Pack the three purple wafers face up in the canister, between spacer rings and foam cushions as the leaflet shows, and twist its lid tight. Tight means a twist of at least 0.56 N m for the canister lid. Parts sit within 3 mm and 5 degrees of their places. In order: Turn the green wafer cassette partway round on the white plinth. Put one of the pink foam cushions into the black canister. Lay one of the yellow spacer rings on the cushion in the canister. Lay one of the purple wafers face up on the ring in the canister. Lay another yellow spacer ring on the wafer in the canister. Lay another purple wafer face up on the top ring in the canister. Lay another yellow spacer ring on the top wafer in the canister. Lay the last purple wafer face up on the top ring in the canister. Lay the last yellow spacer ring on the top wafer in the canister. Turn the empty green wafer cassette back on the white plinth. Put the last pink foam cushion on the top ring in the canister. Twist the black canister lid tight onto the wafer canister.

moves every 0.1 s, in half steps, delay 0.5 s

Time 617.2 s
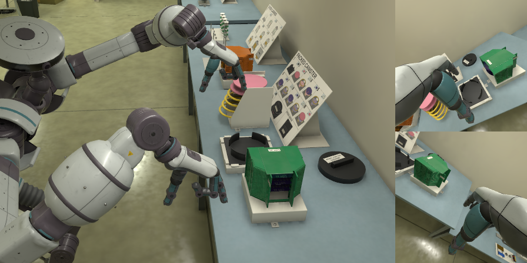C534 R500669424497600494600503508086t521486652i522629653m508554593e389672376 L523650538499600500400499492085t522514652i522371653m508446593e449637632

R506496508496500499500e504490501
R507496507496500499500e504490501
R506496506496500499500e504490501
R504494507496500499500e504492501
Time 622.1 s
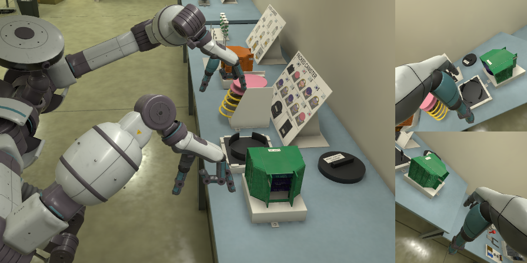C534 R505666432501598482600500506083t522488652i522626654m508554593e396663379 L523650538500600502400500494081t522512652i522376654m508446593e449637633

R596508559492500497500 L497516531525528500500t500489500i500511500
R599512554492500497500 L496516530525528500500t500489500i500511500
R603514552492500497500e576490573 L496518533525530500500t499489500i500511500e496502513
R603516549492500497500e572488575 L497518534525528500500t500489500i501511500e487500527
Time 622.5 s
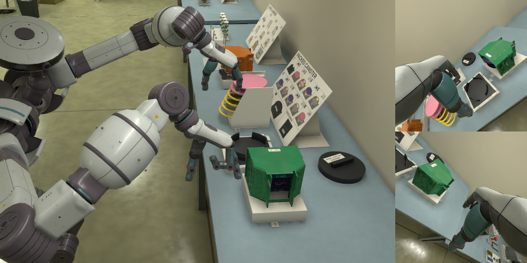C534 R516667448501597477600500506076t522492654i522623655m508554593e415660389 L523653545502598518401499512060t522500653i522393654m508446593e447637637

R602518545492500497500e567492578 L497518534524528499500t500490500i501511500e486498528
R592518538493500496500e555494569 L497516534524528499500t500490500i501511500
R576518531493500496500 L496520535525528500500t500490500i501510500
R554514520 L496518533525530500500t500490500i500504500
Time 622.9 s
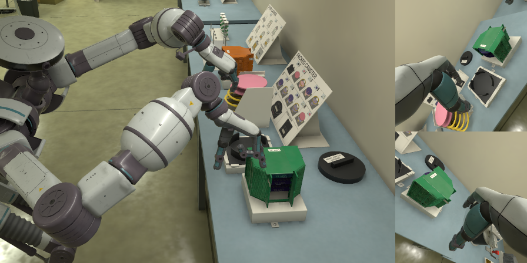C534 R536669461501596472600501506076t522493654i522623655m508554593e433658404 L522657552508593535406495533039t522486653i522406654m508446593e445637641

R533512510497500497500 L494520534525530500500t500490500i500503500
R517504503 L494518534525528500500t500496500i500500501
R510500501 L494516534525528500500t500495498i501508498m500500499
L494518534525528500500t500499500i500501500m501500500
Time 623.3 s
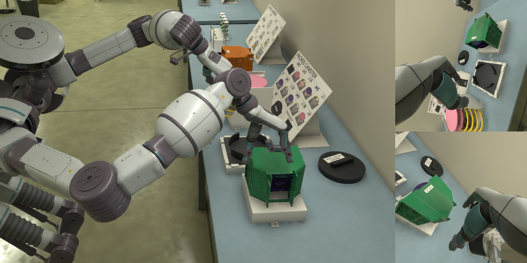C534 R557672470501594467600501505076t522493654i522623655m508554593e445657420 L522660561517585549414488550020t521473653i523420655m508446593e442636647

L496520535525528500500t500497500
R500502500 L496520535525528500500m500500501
L494518537525528500500t500499500i500501500
R500500500 L494518537524528501500t501491498i502511497m500500498
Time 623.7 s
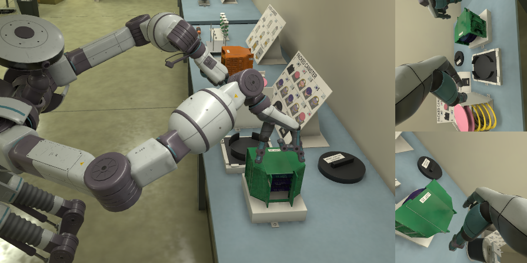C534 R563674472502594465600500505076t522493654i522623655m508554593e448657424 L522664568529575559427478564009t521464653i524424655m508446593e439638654

L496518538524528501500t500499500i500499500m500499500
L496520535524528499500t500499500i500500499m500499500e473504535
L496522538524528499500t499502501i499494501m500500501
L496520538525528500500
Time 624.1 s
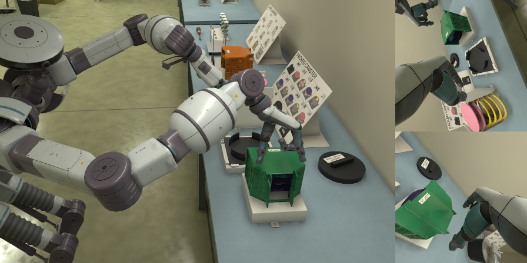C534 R564674472502594465600500505076t522493654i522623655m508554593e448657424 L521667576543563565441465573005t522461653i524425655m509446593e435640660

L496518538525528500500
L496518538525528500500i500499501
L494518540525528500500
L494520540525528500500
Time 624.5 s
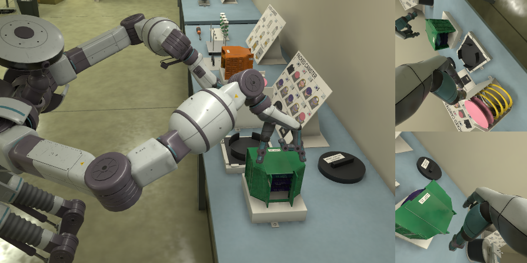C534 R564674472502594465600500505076t522493654i522623655m508554593e448658424 L521671584557551564457452576001t522458653i524428654m509445592e430641668

L494520540525528500500
L497518540525528500500e465502533
Re499494499 L497518540525528500500
L496518541525528500500
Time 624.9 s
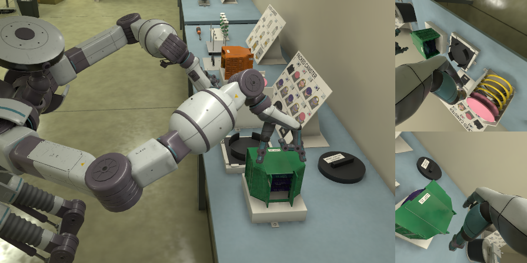C534 R564674472502594465600500505076t522493654i522623655m508554593e448658424 L521674592570539559473438573003t521459653i524425655m509445593e424644676

L496518541525528500500
L496518541525528500500
L496518541525530500500
L497518542525530500500
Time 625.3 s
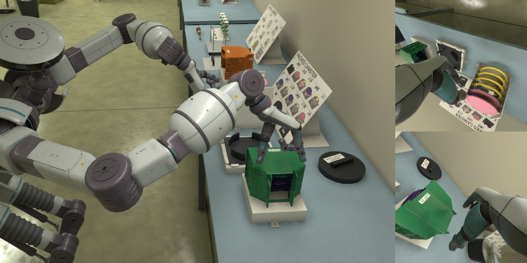C534 R564674472502594465600500505076t522493654i522623655m508554593e448657424 L521678600582528550487425565003t521459653i524425655m509446593e416645683

L499518541524528499500
L499518541524528499500
L499518541525528500500e458504525
L497514537523524500500
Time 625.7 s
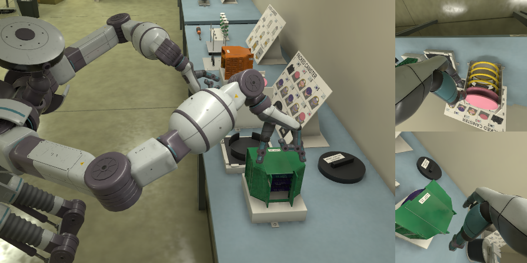C534 R564674472502594465600500505076t522493654i522623655m508554593e448657424 L520681608591520536499414551003t521459653i524425655m509446593e408648691

L497510528517520500500
L499508518511514500500
L500506514508508500500
hold
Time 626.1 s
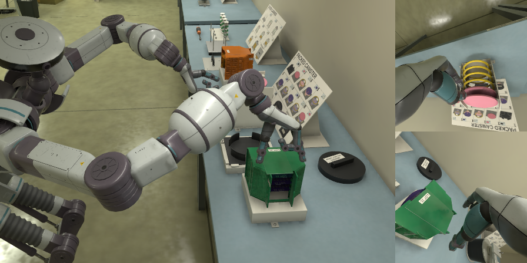C534 R564674472502594465600500505076t522493654i522623655m508554593e448657424 L520685615597515518508406534003t521459653i524425655m509446593e399651697

L500502503503502500500
hold
hold
hold
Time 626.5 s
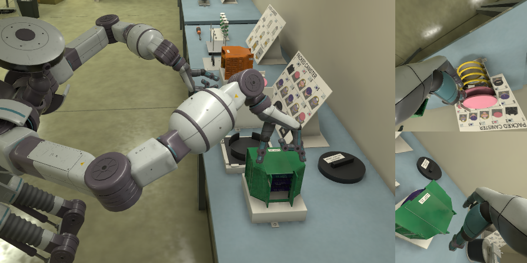C534 R563674472502594465600500505076t522493654i522623655m508554593e448657424 L520687620599513507511403521003t521459653i524425655m509446593e394652700

hold
R503512500 L514500503
R506524500 L531498506
R510542501 L554500508
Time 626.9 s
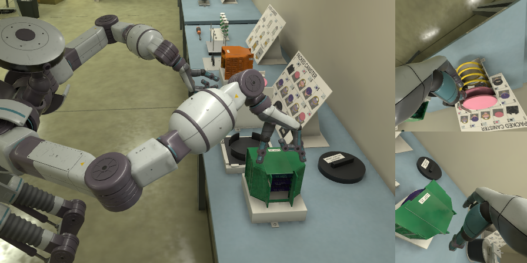C534 R564674472502594465600500505076t522493654i522623655m508554593e448657424 L520687621599513506512403519003t521459653i524425655m509446593e394652700

R513554501 L568500508
R510554501e500518497 L568500508e535490479
R506544500 L558498504
R500534500 L542498503
R497534500i500498500 L530500501t500499500i500502500
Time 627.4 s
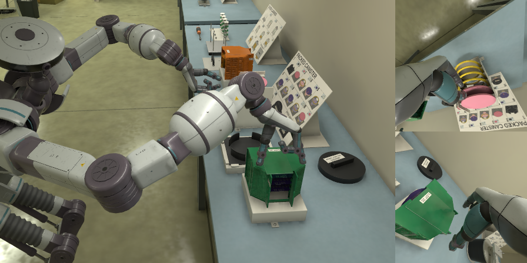C534 R564678472502594465600500505076t522493654i522623655m508554593e449659424 L526687622599513506512403519003t521459653i524425655m509446593e397652698

R500520500t500504500i500494500 L518500501t500495500i500506500
R500510500t500507500i500492500 L508500500
R500502500t500510500i500490500 Lt500496500i501506500
Rt500509499i500501500 Lt500496500i501506500
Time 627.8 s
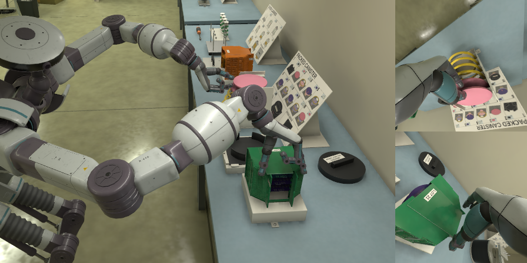C534 R566688473502594465600500505076t522493654i522623655m508554593e448663423 L538687623599513506512403519003t521459653i524425655m509446593e404651694

Rt500502500i500501500 Lt500498499i501504498
Rt499501501i500493501m500500499 Lt501492497i502509496m500500497
Rt500505501i501484501m501499496 Lt501486495i502513494m500501496
R500500500499498501500t500512501i501483501 Lt502485495i502514495
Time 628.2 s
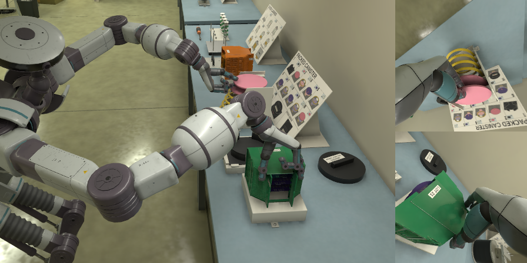C534 R566691472502594465600500505065t522500654i522615655m508554593e448665423 L541687623599513506512403519000t521455653i524430656m509446593e406651693

R501500501499494501500t500514501m500500496 Lm500500496
R504500501500490500500t500515500i501486500m500500496 L497500500m500500496
R507500501500484500500m500500496 L487498499m500500496
R511498500500476500500t499513500m500500496 L473498499i502512495m500500496
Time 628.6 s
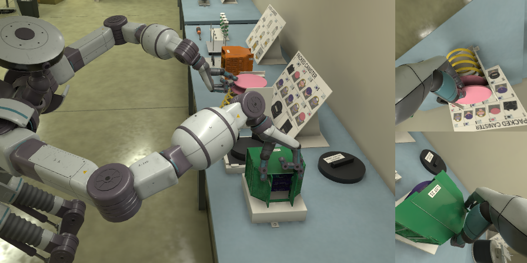C534 R566691472502594465600500505061t522502654i521612655m508554592e448665423 L541687623599513506512403519000t522453653i525433654m509446590e406651693

R513498501500466500500m500500496 L452498497
R514498503501462501500e492504489 L435500497m500500496
R516498504501460501500m500500496e496500493 L424500497
R516498507500460500500 L419498496m500499497
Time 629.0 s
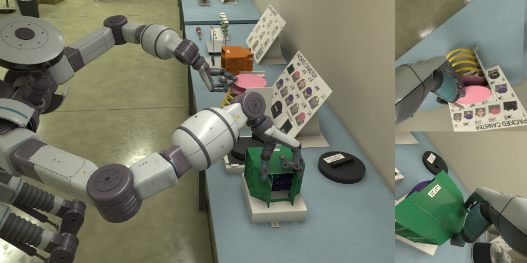C534 R567691473505593465599500512058t522504654i521611655m509554586e448665422 L540687623599513506512403519000t522452652i525434654m509446585e405651693

R516500510500460500500 L414502493e449502525
R516500510501460501500m500502498 L415500486
R514500511501460501500 L424498463
R513500513500460500500 L441498438
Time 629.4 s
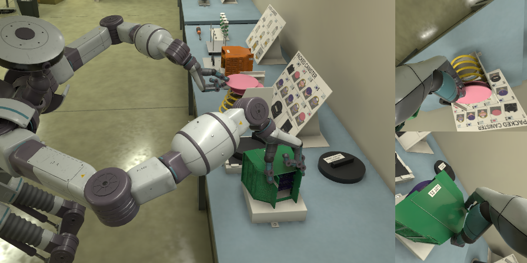C534 R571691474514593467593500537058t522504654i521611655m509554582e446666420 L527687623599513506511403519000t522452652i525434654m509446581e397652698

R511500514500460500500 L469498412499500504500
R513502513500462503500 L496502397499500507500e579468455
R513502516500462503500 L513504391500500508500e595462439
R510500518500460500500 L521508394500500508500e599466426
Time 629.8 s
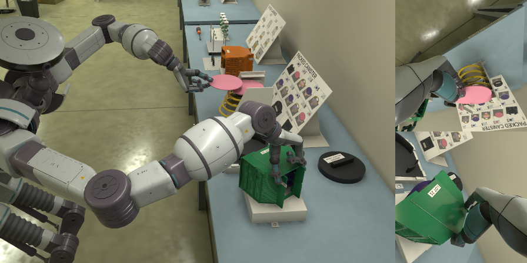C534 R574691476522593472578500562059t522504654i521611655m509556579e447669421 L510686619599513506511403519000t522452652i525434654m509445579e389653702

R504500518500460500500 L531514398499500510500e596476424
R503496520499462501500 L541520402499500510500e590482424
R503500520499466501500 L548528409499500510500e586492419
R504500516500470500500 L554534415500500508500e581500419
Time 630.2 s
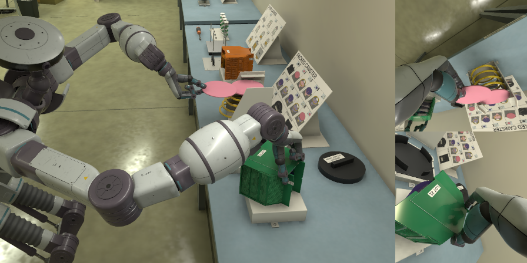C534 R577691479529594480558500582059t522504654i521611655m509556578e449670424 L506687599599516506515403520000t522452652i525434654m509445579e403647693

R503500511499478501500 L558534417499502507500e572504422
R500498506499486501500 L558532419499502507500
R499498504 L549530431
L540524443499500504500
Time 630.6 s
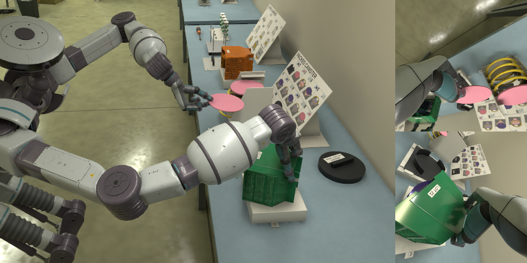C534 R578691484534593489533499594059t522504654i521611655m509556578e453671430 L514691579597523506522405520000t522452652i525434654m509445579e423643677

L527516462
L517508477500502503500
Rt498512501i502485501 L510506490
L506502494
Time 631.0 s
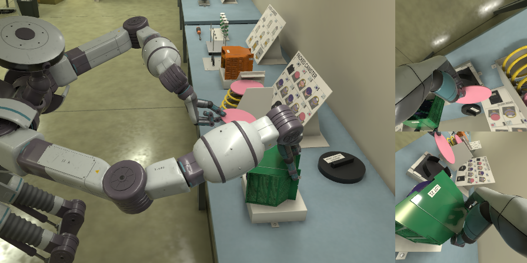C534 R579691486535594493522499598059t522504654i521611655m509556578e455671434 L526699562596528506526406520000t522452652i525434654m509445579e437645660

hold
L500500500
hold
hold
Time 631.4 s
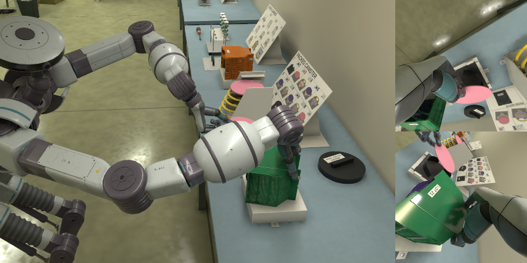C534 R579691486535594493522500598059t522504654i521611655m509556578e455671434 L531701556595530505529406520000t522452652i525434654m509445579e441646654

L500500500
hold
Rt499506500i500493500 L501504496
Rt500501500i500499500 L504514490499500499500
Rt500499500i500501500 L507526482
L513536476499502499500e516516479
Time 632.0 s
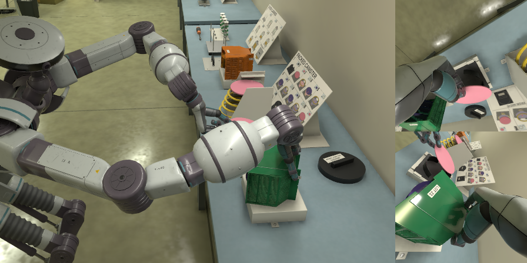C534 R579691486535594493522500597060t521504654i522611655m509556578e455671434 L531701556595530505529406520000t522452652i525434654m509445579e441647654

Rt500499500i500501500 L511540477e514516483
Rt500499500 L507542487e508518492
Rt500495500i500505500m500500501 L503542497
Rt500491500i501507501m500499506 L503538500
R500496500t500489499i501513499m500500507 L503534500t502493498i501506498
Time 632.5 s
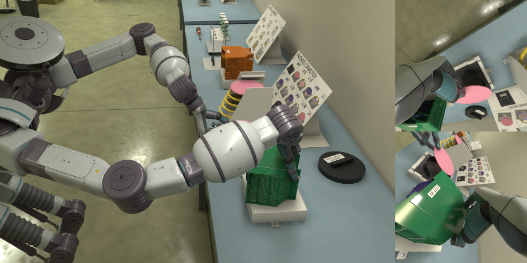C534 R578691486535594492522500598062t522502654i521613655m509556578e455670434 L532705553595530505528406521000t522452652i525434654m509445579e444649651

R500496500i500508499m500500507 L500528500t501500500i500501500
R500486500m500500507 L500516500t500501500i500499500
R500470500m500499506 L500504500500500503500
R500448500m500499505 L500500500499500510500t500501500i500500499
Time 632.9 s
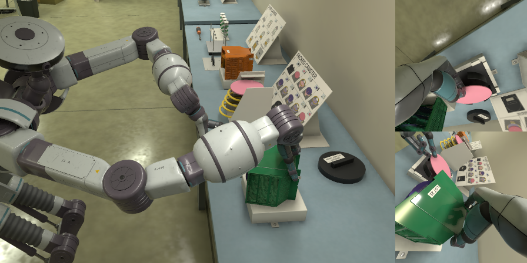C534 R578691486534594492522500598068t521498654i521617655m509556579e455671434 L534714551595529504528406521000t522452652i525434654m509445579e445653649

R499432501e507456516 L503496500499500518500i500499500
R492428500500502500500e499456504 L504494501500500525500t500503500i499497500
R480434500501506501500m500500501 L506492500499500533500
R467452496503514503500 L503496500497500537500
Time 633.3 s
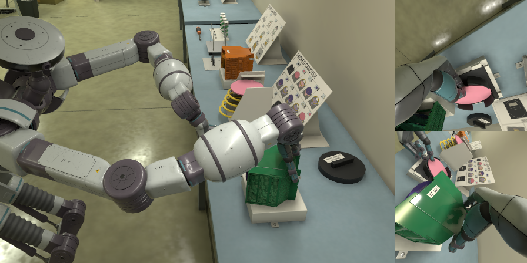C534 R578689486534594492522500598081t521490653i522627654m509555589e455669435 L534719551595530504528406521000t522454653i525432655m509445579e446656649

R462472496506524506500 L500496500497500540500i500497500m500500502
R456484496507532507500t500505500i500492501 L496498499499500535500t500501500m500501509
R446490497510536507500t500508500i500489501 L494498497499500530500i500497500e510502479
R439490499510536507500t500511500i500488500e460500435 L493502499499500521500m500500504
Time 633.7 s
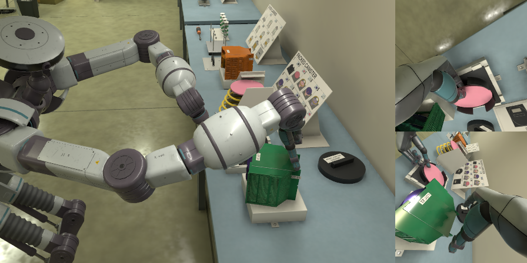C534 R577675486535594492523500597081t521489653i522627653m509554592e455661436 L534719551590543504541412522000t521456653i524430654m509445579e447654646

R436490496508536508500t500510500i500489500 L490500499m500500503
R438484497510536507500t500511500i500490500 L479492499500500497500t500501500m500500503
R436490496510536507500t500511500i500489500 L459482501500500492500
R438490497508534508500t500511500i500489500 L446474509500500486500m500500503e476474541
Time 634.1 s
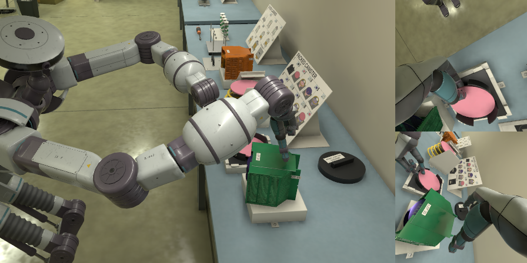C534 R568669485529595490541497591075t522492653i522622654m509554593e449662424 L533719550576565503563426523001t521458653i524427654m509446585e449654642

R438488497508534508500t500511500i500489500 L443476525501500482500m500500503
R438488497508536508500t500511500i500490500 L452490554501500479500
R439492496508536508500t500510500i501490500 L465506583501498479500
R439490499508536508500t500510500i501489500 L475516602503498477500e438510596
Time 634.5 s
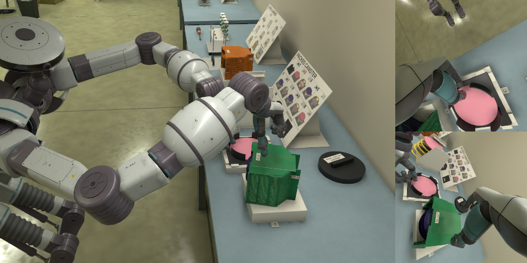C534 R555667484522597489564494577055t522506653i522607654m509554593e440661412 L529718550573569502566429523002t521458653i524425654m509446590e448653644

R439490499508536508500t500509500i501489500 L477520607503500477500e431510595
R438488494507536507500t500509500i501489500 L475518607501500476500e424516596
R438488494508536508500t500509500i501490500 L475518607501500476500e419522592
R438488494507536510500t500510500i500496500e479486482 L476518606503500477500
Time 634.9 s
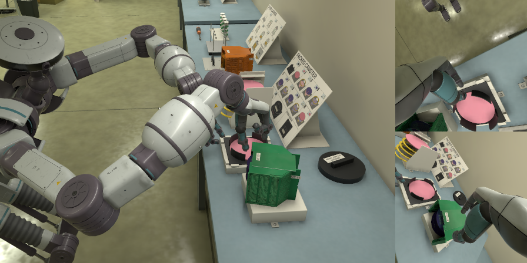C534 R541665483514599491582494557035t522519653i522594654m509554593e433660405 L519714558582558503556420523003t521459653i524425654m509446593e439651659

R439490496507534510500t500509500i500496500e482486484 L477518607503498477500
R449490497506530508500t500502499i500497499m500500499e484488487 L479518606503498477500
R462494499504522507500t500499500i500500501m499500500e490490493 L477520607503500477500
R479498499501512504500t500502500i500500501m499500500 L480518599501500479500
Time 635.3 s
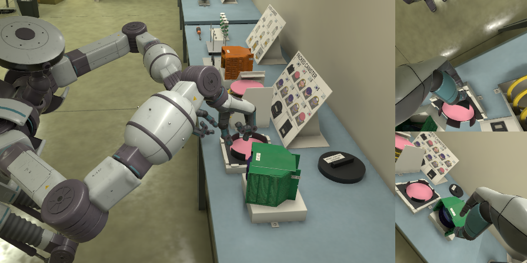C534 R528663483508600495594495533017t521530653i523580655m509554593e428659400 L514717580590542504541411522003t521459653i524425654m509446593e423654679

R492498500t500504499i500498499m500500499 L483516585501498482500
Rt501511498i502490497m501500497 L487510561501500487500
Rt500501500i500500499m501500500 L492508537501500490500
Rt500500501i500499500m500500501 L496504521
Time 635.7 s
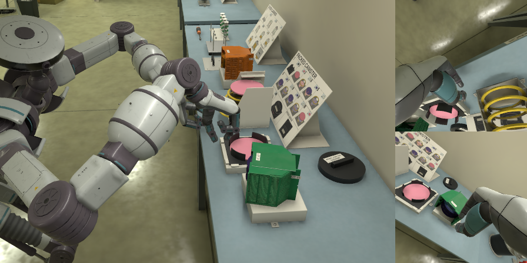C534 R516661482502600499600498510006t522538653i524575654m509554593e424656397 L510720603596527505525405520003t521459653i524425654m509446593e404660695

Rt500503499i500496499m500500498 L497502511
Rt501508497i502490497m500500496 L499502507
Rt499498501i499505502m500500501
hold
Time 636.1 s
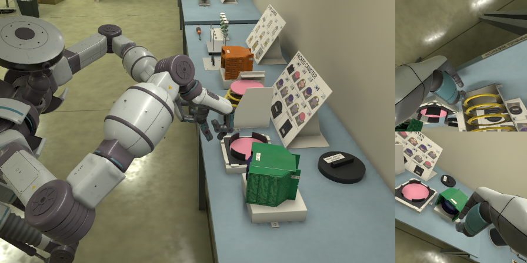C534 R514661482500600500600500506000t522544652i525570653m509554591e424656397 L507723619599515505514403520003t521459653i524425654m509446593e390666703

Rt499494502
hold
R500502500497498500500m500500501 L507500501
R500506503494494500500 L518500501
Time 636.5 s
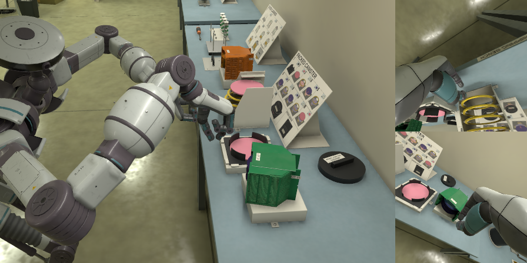C534 R514661482500600500600500506000t522548651i525566652m509554589e424656397 L506723621599513506512403520003t521459653i524425654m509446593e388667704

R504512507487486499500 L537500503
R506520511480478500500 L554500506
R504524513475474500500 L561498504
R504526513472472500500 L557498503
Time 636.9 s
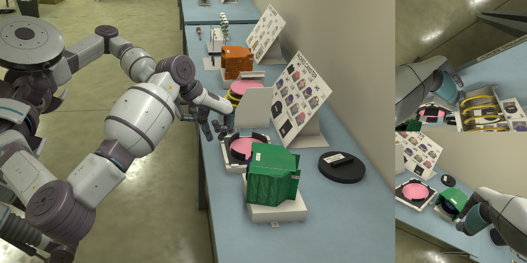C534 R514661482500600499600500506003t521541653i524575655m509554592e424656397 L507723621599514506512403520003t521459653i524425654m509446593e388667704

R504524513472472500500 L545498503e528494486
R503524514473472499500e513494513 L534498503500500497500e520490489
R501526513473472499500 L521500501t500498501i500501501e513494493
R501522513473472499500 L511498500t500496501i500503501e508498494
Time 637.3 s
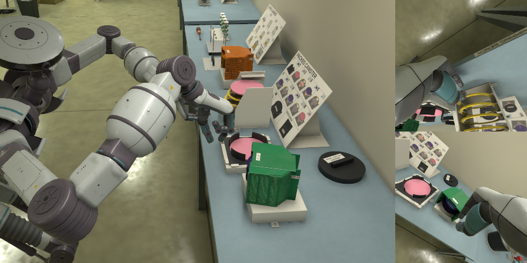C534 R514664483501599488598501518003t521541653i524575655m509554593e426656399 L515723622599514506512403520003t521459653i524425654m509446593e394666701

R500530511472472500500 Lt500496500i500504500
R501524513473472499500 Lt500494500i500507500
R501528513475472500500 Lt500494500i501506500
R503526511473472501500 Lt500495500i501506500
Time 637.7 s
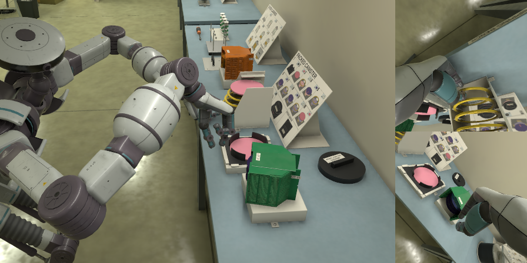C534 R516669485506595469593506537003t521541653i524575655m509554593e429655402 L524723623599513506511403520003t521459653i524425654m509446593e399665699

R501526510472472500500 Lt500497499i501505499
R501528510473472499500e506498506 Lt501492497i502510497m500500497
R500528511473470499500e504498504 Lt501486495i502515494m500501496
R500526511473472499500e506500506 L500498500t502484494i503516494
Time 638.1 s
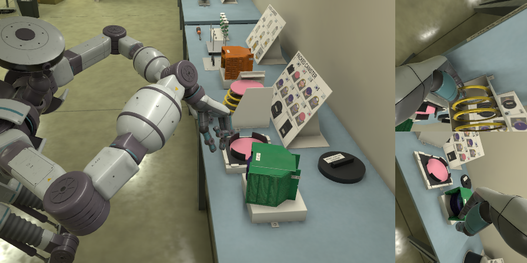C534 R516674487515587452583515553003t521541653i524575655m509554593e432656404 L525723623599513506511403520000t521453654i524430656m509446593e399665698

R500528511473472501500e507502507 L494500500t502483494m500500496
R501528510473472501500e507500507 L482500499i502516494m500500496
R503526508473472499500e506500506 L462498499t502485495m500500496
R500528508473472499500 L441498497i502517494m500500496
